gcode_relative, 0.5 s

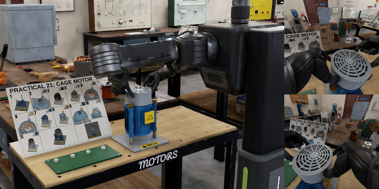R 442 126 989, -4 60 -80, 100 6 -1, 32, tips 11 9 105, 11 70 105, 6 37 55, -9 35 49, -18 35 44. L 437 234 988, 3 -62 -78, -100 -7 1, 33, tips 10 -9 104, 11 -70 106, 5 -38 55, -9 -35 49, -18 -34 44. Base. Camera -845 1056 1412, 79 -55 -27, -57 -82 -1

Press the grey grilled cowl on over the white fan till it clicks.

T1 G91 G1 X0.2 Y-1.4 Z-1.8 A0.0 B0.0 C0.0 S17.8
T1 M100 (thumb) -1.9 -3.0 0.0
T1 M100 (index) 0.6 4.6 0.7
T1 M100 (middle) 0.0 0.0 3.1
T1 M100 (ring) 0.1 -0.1 2.3
T1 M100 (little) 0.5 -1.3 3.0
T2 G91 G1 X-0.1 Y1.5 Z-2.0 A0.0 B0.0 C0.0 S18.4
T2 M100 (thumb) -1.4 2.8 -0.1
T2 M100 (index) -0.7 -3.9 -0.1
T2 M100 (middle) 0.0 0.5 1.9
T2 M100 (ring) 0.1 0.1 0.8
T2 M100 (little) 0.5 0.7 2.3
